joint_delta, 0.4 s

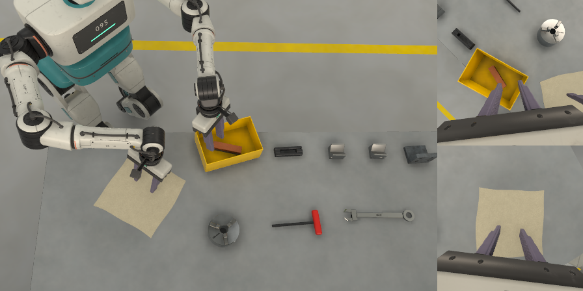R joints 106 26 -107 73 97 -94 127, 557 -224 48, 0 -22 -98, -99 -13 3, 54. L joints 102 -2 -86 41 87 -91 51, 635 14 125, 22 -2 -97, 14 -99 5, 45. Torso joints 226. Camera 914 -422 1306, -20 34 -92, 73 67 8

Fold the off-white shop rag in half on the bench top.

R497549512483538520428503 L477521531569513531394507 T501
